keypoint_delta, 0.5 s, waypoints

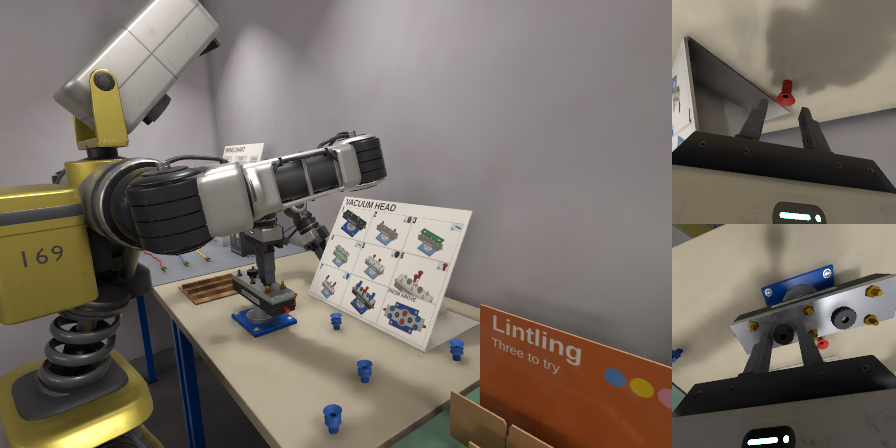R -173 280 834, 0 100 0, -54 0 84, 35. L -34 349 1131, 49 87 -12, 25 0 97, 44. Base. Camera 405, -1 20 98, 100 5 0

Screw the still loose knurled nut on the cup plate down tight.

R500500500491500548510501451 L500500500 B500500500
